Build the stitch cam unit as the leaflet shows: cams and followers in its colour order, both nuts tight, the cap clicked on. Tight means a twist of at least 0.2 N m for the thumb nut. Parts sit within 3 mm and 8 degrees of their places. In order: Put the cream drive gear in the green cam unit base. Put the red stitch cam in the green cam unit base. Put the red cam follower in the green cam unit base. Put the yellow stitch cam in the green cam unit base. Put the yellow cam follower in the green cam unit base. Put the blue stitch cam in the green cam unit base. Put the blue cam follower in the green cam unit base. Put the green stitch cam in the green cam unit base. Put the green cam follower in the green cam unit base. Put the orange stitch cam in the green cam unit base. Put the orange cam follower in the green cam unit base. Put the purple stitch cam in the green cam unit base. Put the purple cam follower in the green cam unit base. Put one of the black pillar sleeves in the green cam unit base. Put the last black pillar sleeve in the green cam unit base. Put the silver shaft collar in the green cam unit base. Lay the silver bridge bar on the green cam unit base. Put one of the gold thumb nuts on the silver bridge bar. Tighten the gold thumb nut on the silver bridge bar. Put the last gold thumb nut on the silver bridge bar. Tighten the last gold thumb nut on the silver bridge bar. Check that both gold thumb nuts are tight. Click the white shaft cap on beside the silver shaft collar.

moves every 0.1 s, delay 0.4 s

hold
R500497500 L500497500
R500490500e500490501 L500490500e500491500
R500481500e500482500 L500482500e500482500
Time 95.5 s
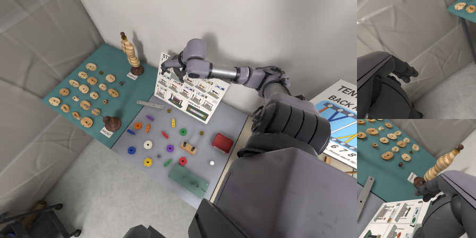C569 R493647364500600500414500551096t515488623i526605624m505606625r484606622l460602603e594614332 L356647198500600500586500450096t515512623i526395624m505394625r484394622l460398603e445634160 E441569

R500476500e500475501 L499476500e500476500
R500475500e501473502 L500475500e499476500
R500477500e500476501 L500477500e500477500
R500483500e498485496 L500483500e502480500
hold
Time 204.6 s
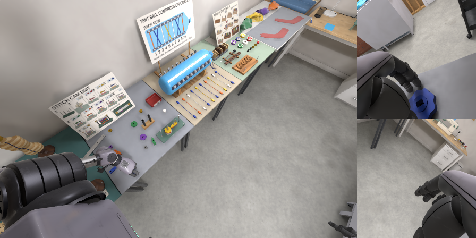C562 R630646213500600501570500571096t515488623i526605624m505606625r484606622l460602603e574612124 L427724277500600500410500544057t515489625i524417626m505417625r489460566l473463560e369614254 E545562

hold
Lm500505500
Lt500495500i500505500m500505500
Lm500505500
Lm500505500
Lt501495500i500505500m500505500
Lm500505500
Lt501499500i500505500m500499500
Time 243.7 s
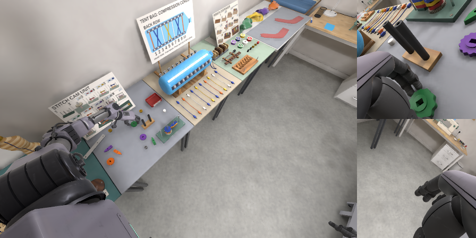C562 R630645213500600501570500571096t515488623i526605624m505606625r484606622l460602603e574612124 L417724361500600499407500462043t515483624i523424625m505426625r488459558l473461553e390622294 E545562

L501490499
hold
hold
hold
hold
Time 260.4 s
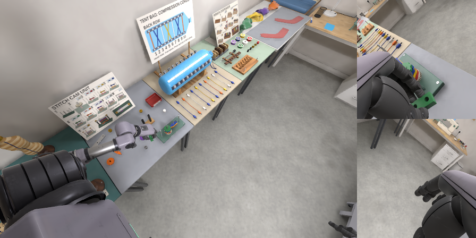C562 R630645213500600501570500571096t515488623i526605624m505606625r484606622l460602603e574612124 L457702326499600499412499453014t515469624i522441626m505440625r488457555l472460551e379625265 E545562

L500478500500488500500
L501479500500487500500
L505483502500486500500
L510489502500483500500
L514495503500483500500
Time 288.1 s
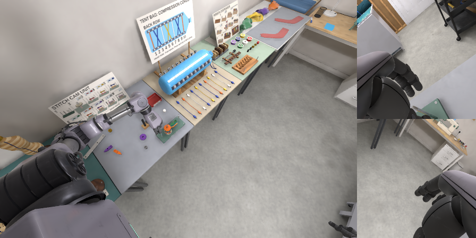C562 R630645213500600501570500571096t515488623i526605624m505606625r484606622l460602603e574612124 L460689332499600501436499577037t515480624i523427625m505428625r489460566l473462560e392623296 E545562

L458517488500520500500t500499500m500501500
L459517487500520501500
L460516486500519501500t500496499i500502500m500502499r500500499l500500499
L462515485500519501500t500499500i500500501m500501500
L464514485500519501500t500499500i500499500
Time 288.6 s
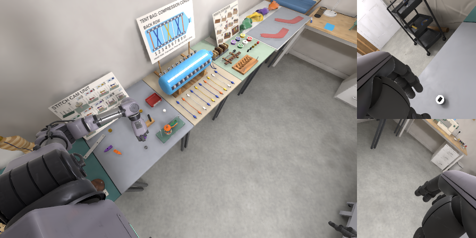C562 R630645213500600501570500571096t515488623i526605624m505606625r484606622l460602603e574612124 L439698325500600501466499594032t515477624i523429625m505430625r489460566l473462560e385618293 E545562

L466514485500520500500t500496500i500501500m500502500
L466514486500520500500t500499500m500500501r500500501
L466512486500519501500t500498500i500502500m500501500r500500501
L465512486500518501500t500502500m500499500
L466512485500517500500
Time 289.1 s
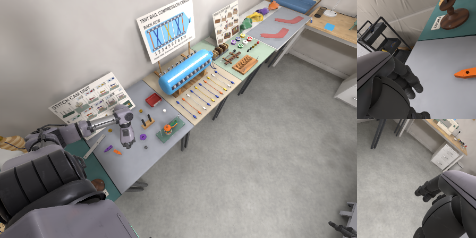C562 R630645213500600501570500571096t515488623i526605624m505606625r484606622l460602603e574612124 L421705318500600501497499600030t515476624i523429625m505431625r489460566l473462559e381617289 E545562

L470512486500515500500
L479512490500510501500
L486513494501506501500
L494512497501503500500
L498510499
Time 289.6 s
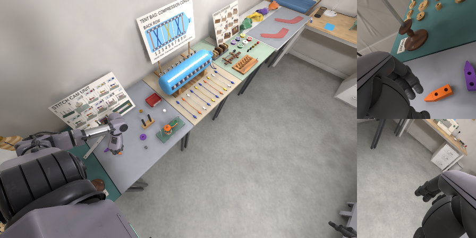C562 R630645213500600501570500571096t515488623i526605624m505606625r484606622l460602603e574612124 L403712311500600500530500595028t515475624i522431625m505432625r489460566l473462559e376616281 E545562

L500506500
hold
L500500500
hold
hold
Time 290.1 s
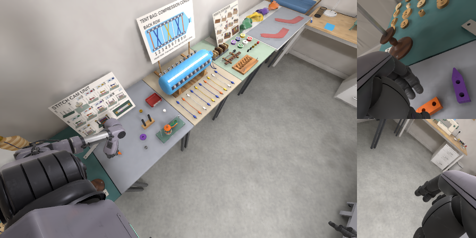C562 R630645213500600501570500571096t515488623i526605624m505606625r484606622l460602603e574612124 L397718308500600501540499592029t515475624i522431625m505431625r489460566l473462559e377620275 E545562

hold
L500502500
L500504500
L500506500
L500508500
L500509500500501500500
L500509499
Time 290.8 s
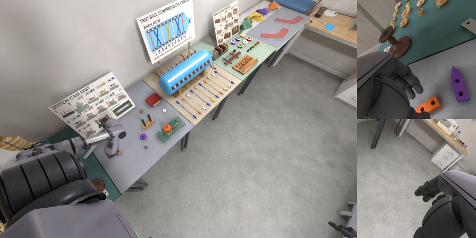C562 R630645213500600501570500571096t515488623i526605624m505606625r484606622l460602603e574612124 L397718308500600501540499592029t515475624i522431625m505431625r489460566l473462559e378621275 E545562

L500507499
L500506500
hold
hold
hold
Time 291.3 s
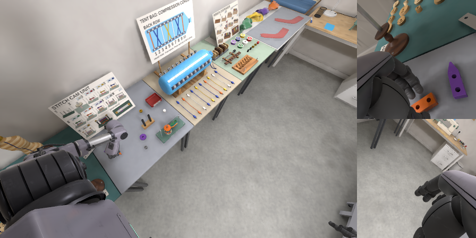C562 R630645213500600501570500571096t515488623i526605624m505606625r484606622l460602603e574612124 L397723308500600501541499591029t515475624i522431625m505431625r489460566l473462559e381626272 E545562

Lt500497500i500503500m500503500
Lt500496500i500504500m500505500
Lt500496500i500504500
Lt500496500i500504500m500505500
Lt500497500i500504500m500505500
Lt500497500i500504500m500505500
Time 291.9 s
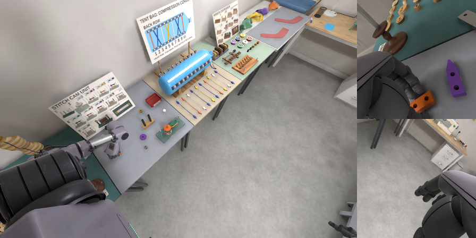C562 R630645213500600501570500571096t515488623i526605624m505606625r484606622l460602603e574612124 L397724308500600501541499591026t515474624i522433625m505433625r489460566l473462559e382626272 E545562

Lt500497500i500504500m500505500
Lt500501500i500505500m500499500
Lt500497499i500501499m500501499r500500499
Lt500492498i500502499m500503498r500500498l500500499
Lt501487497i500503499m500506498r500500497l500500497
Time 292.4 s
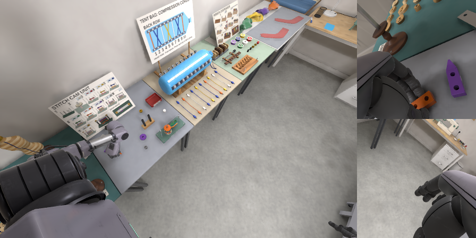C562 R630645213500600501570500571096t515488623i526605624m505606625r484606622l460602603e574612124 L397724308500600501541499591016t515470624i522439625m505440626r489460566l473462559e382626272 E545562

Lt501488497i500505499r500500497
Li500506498m500506498r500500497l500500498
Lr500500497l500500498
Lr500500497l500500498
Lr500500497l500500498
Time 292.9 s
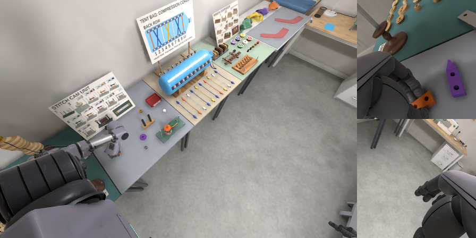C562 R630645213500600501570500571096t515488623i526605624m505606625r484606622l460602603e574612124 L397724308500600501541499591014t515469624i522439625m505440625r489460564l473462558e382626272 E545562

hold
Lr500499497l500499498
hold
hold
L500496500r500499499l500499499
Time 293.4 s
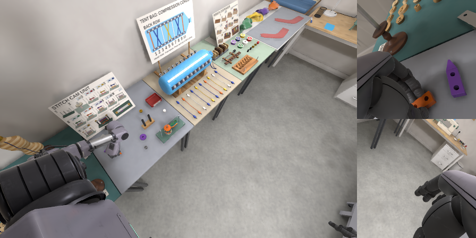C562 R630645213500600501570500571096t515488623i526605624m505606625r484606622l460602603e574612124 L397724308500600501541499591014t515469624i522440625m505440625r489460559l473462554e382626272 E545562

L500492500
L500490500
L500489500r500499499l500499499
L500489500
L500490501
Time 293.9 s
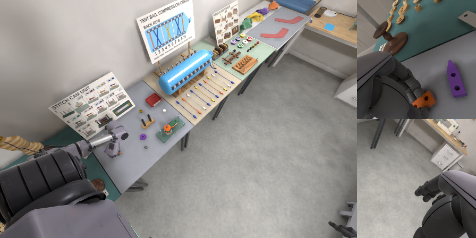C562 R630645213500600501570500571096t515488623i526605624m505606625r484606622l460602603e574612124 L397723308500600501541499591014t515469624i522440625m505440625r488458556l473461552e382626272 E545562

L501494501
hold
hold
hold
L507496502499496500500
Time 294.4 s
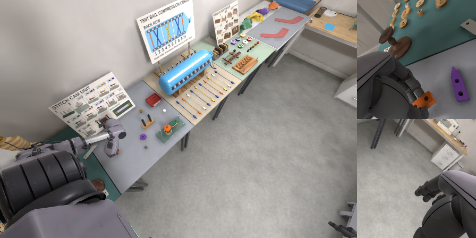C562 R630645213500600501570500571096t515488623i526605624m505606625r484606622l460602603e574612124 L397718308500600501541499591014t515469624i522440625m505440625r488457555l472460551e377620275 E545562

L515490504499492500500
L524483509500487500500
L529480511500483500500
L529482511500481500500
L527485510500480500500
L523489508500480500500
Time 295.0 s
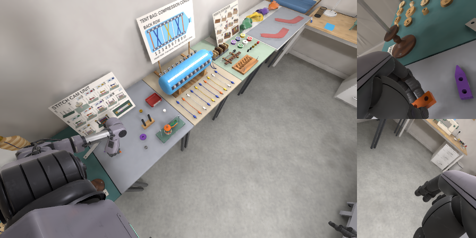C562 R630645213500600501570500571096t515488623i526605624m505606625r484606622l460602603e574612124 L400716309500600501536500593014t515469624i522440625m505440625r488457555l472460551e377619277 E545562

L521491507499481499500
L520492507499481499500
L521492508500480499500
L521492507500480500500
L520492506500481500500
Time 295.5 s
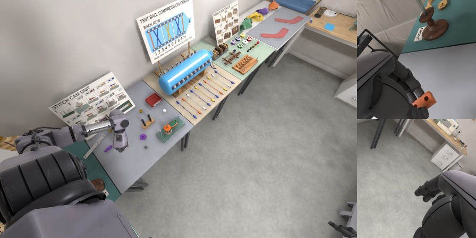C562 R630645213500600501570500571096t515488623i526605624m505606625r484606622l460602603e574612124 L414707314499600501501499600014t515469624i522440625m505440625r488457555l472460551e377613288 E545562

L520491507500482500500
L520491507500481499500
L521490507500480499500
L520491506500481499500
L520491506500481500500
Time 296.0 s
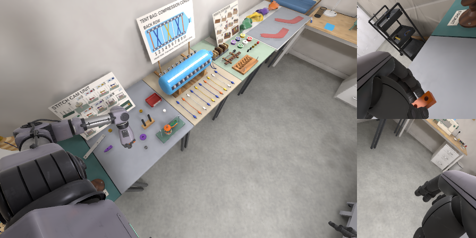C562 R630645213500600501570500571096t515488623i526605624m505606625r484606622l460602603e574612124 L424703317499600500470499595014t515469624i522440625m505440625r488457555l472460551e377609292 E545562

L520492505500481500500
L519492505500481499500
L518493504500481499500
L518493505500481500500
L519494505500481500500
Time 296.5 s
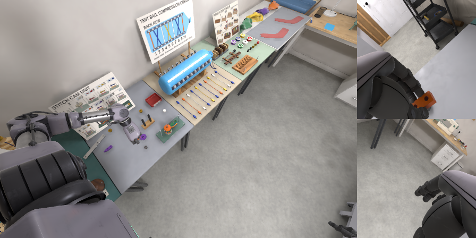C562 R630645213500600501570500571096t515488623i526605624m505606625r484606622l460602603e574612124 L435698321499600500437499578014t515469624i522440625m505440625r488457555l472460551e376602297 E545562

L520494506501481499500
L519493506501481499500
L517493505500482500500
L517493504500483500500
L516494503500485499500
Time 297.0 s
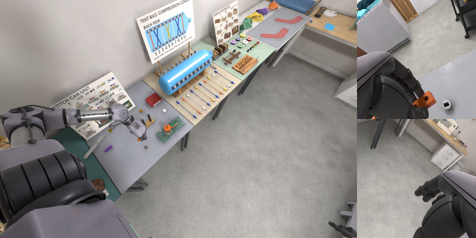C562 R630645213500600501570500571096t515488623i526605624m505606625r484606622l460602603e574612124 L444695323499600499417499555013t515469624i522440625m505440625r488457555l472460551e375598299 E545562

L515494503501485500500
L514494504501486500500
L514494504500486500500
L514494505500485499500
L513495505500485500500
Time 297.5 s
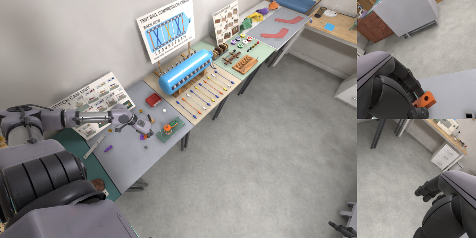C562 R630645213500600501570500571096t515488623i526605624m505606625r484606622l460602603e574612124 L453691326499600499404499527013t515469624i522440625m505440625r488457555l472460551e375596299 E545562

L513497504501484500500
L512498504501483500500
L512498504500482500500
L512498505500481500500
L512499506500480500500
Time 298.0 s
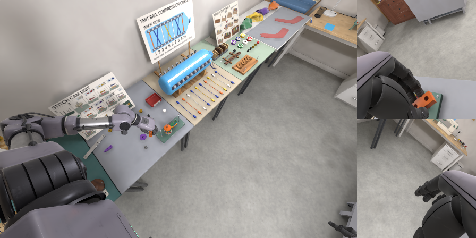C562 R630646213500600501570500571096t515488623i526605624m505606625r484606622l460602603e574612124 L460688328499600499400499498013t515469624i522440625m505440625r488457555l472460551e374605291 E545562

L511499505501481500500
L509499504501485500500
L507499502501489500500
L504499501500494500500
hold
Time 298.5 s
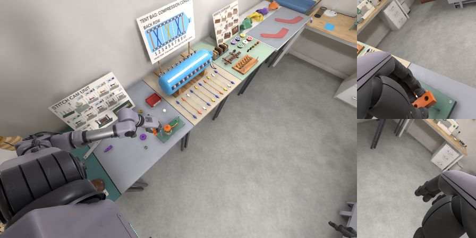C562 R630645213500600501570500571096t515488623i526605624m505606625r484606622l460602603e574612124 L466687331499600498406499466013t515469624i522440625m505440625r488457555l472460551e379621278 E545562

L500500501
hold
L500500500501499500500t502489497m500507497
L502500500501496500500
L504500501500492500500
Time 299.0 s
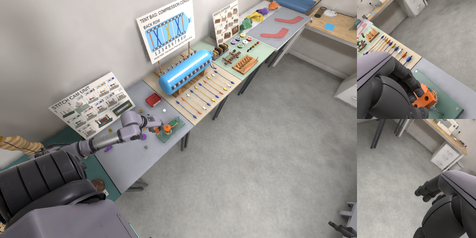C562 R630645213500600501570500571096t515488623i526605624m505606625r484606622l460602603e574612124 L469687332500600499412499453013t515469624i522440625m505440625r488457555l472460551e383626274 E545562

L506500502500487500500
L507500503500483500500
L508500503500482500500
L508499504500481500500
L507499504500481500500
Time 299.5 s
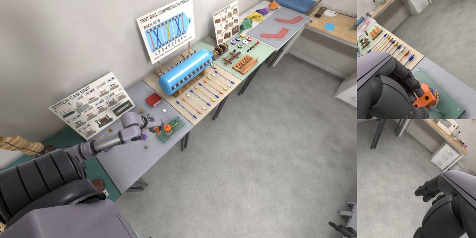C562 R630645213500600501570500571096t515488623i526605624m505606625r484606622l460602603e574612124 L470687332500600499415500447013t516469624i522440625m505441625r488457555l472460551e386631269 E545562

L507500503500481501500
L508500503500481501500
L508500503500481500500
L507500503501481500500
L507499504501481501500
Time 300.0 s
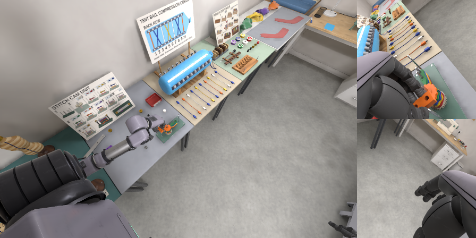C562 R630645213500600501570500571096t515488623i526605624m505606625r484606622l460602603e574612124 L473687334501600499435499424013t516469624i522440625m505441625r488457555l472460551e397640261 E545562

L508500504500481501500
L508500505500481500500
L508500506500481500500
L510500508500481501500t500489497m500505498
L510500510500481501500
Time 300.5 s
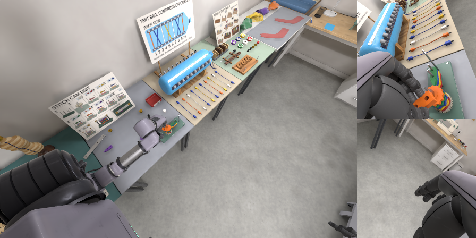C562 R630645213500600500570500571096t515488623i526605624m505606625r484606622l460602603e574612124 L477686336500600499467499406013t516469624i522440625m505441625r488457555l472460551e419650251 E545562

L511500511501481500500
L510500511501481500500
L510500511500481501500
L510500511500481501500
L510500510500481500500
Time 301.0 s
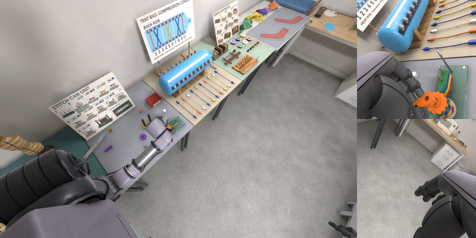C562 R630645213500600501570500571096t515488623i526605624m505606625r484606622l460602603e574612124 L481686339501600499497499400013t516469624i522440625m505441625r488457555l472460551e432652250 E545562

L509500510500481500500
L509500511500481500500
L510500511500481500500
L510501512500482500500
L509503515500484501500
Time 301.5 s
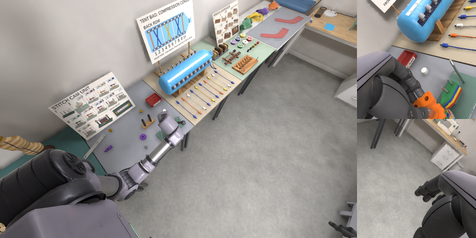C562 R630645213500600500570500571096t515488623i526605624m505606625r484606622l460602603e574612124 L486687344501600500531499405013t516469624i522440625m505441625r488457555l472460551e447653255 E545562

L508507518500487501500
L507510518500490500500
L505513515500493500500
L503516509
L501516503500499500500
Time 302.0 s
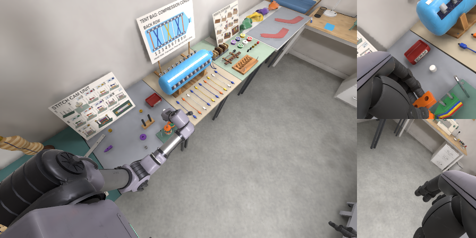C562 R630645213500600501570500571096t515488623i526605624m505606625r484606622l460602603e574612124 L491687351501600500559499419013t516469624i522440625m505441625r488457555l472460551e458651265 E545562

L500514500
L500510500
L500505500
L500502500
hold
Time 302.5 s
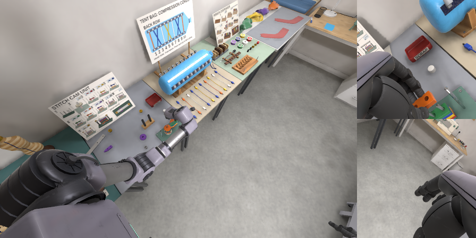C562 R630646213500600501570500571096t515488623i526605624m505606625r484606622l460602603e574612124 L493694357501600500568499426013t516469624i522440625m505441625r488457555l472460551e462648272 E545562

hold
L500501500499501500500
L500503501499502501500
L500504501
L500504500
L500505500
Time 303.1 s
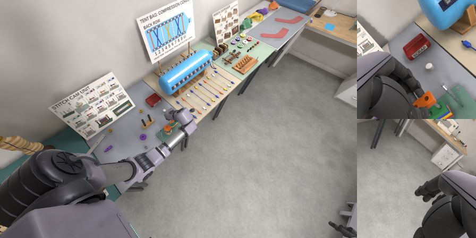C562 R630645213500600501570500571096t515488623i526605624m505606625r484606622l460602603e574612124 L493697357501600500568499426013t516469624i522440625m505441625r488457555l472460551e462648272 E545562

L500507500
L500508500
L499508500
L500510500
L500512500
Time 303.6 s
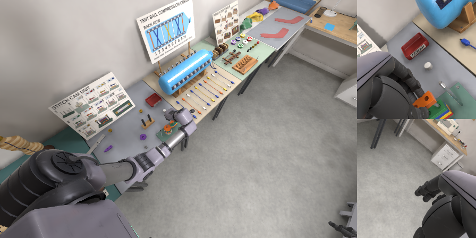C562 R630645213500600501570500571096t515488623i526605624m505606625r484606622l460602603e574612124 L493699357500600499566499425013t516469624i522440625m505441625r488457555l472460551e462648272 E545562

L500513500
L500512499
L500508499
hold
hold
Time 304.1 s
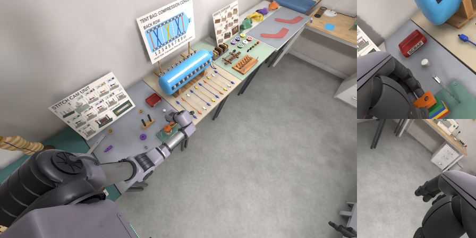C562 R630645213500600501570500571096t515488623i526605624m505606625r484606622l460602603e574612124 L493704357500600499566499425013t515469624i522440625m505441625r488457555l472460551e462648272 E545562

Lt500492498i500503499m500504498
Lt500497499i500501499m500502499
Lt500501500i500499500m500499500
hold
Lt500501500i500499500m500499500
Lt500501500i500499500m500499500
Lt500503500i500497500m500497500
Lt500505500i501494500m500492500r500501503l500501502
